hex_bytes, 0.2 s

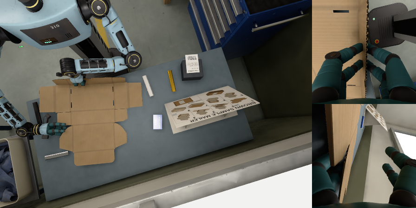R -515 1033 -15, 100 9 1, 9 -97 21, 76, tips 18 -46 131, 19 46 131, -19 46 131, -19 -47 131. L -435 1010 269, -15 99 -1, -7 0 100, 0, tips 19 5 131, 19 -7 131, -19 -7 130, -19 6 130. Base. Camera 1110, 0 99 13, 100 0 0

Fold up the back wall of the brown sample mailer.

7FD7FE8038008008005238008008008008008008008008008008008008117FB87C7FB77F803FF4800800800800800800800800800800800800800800800
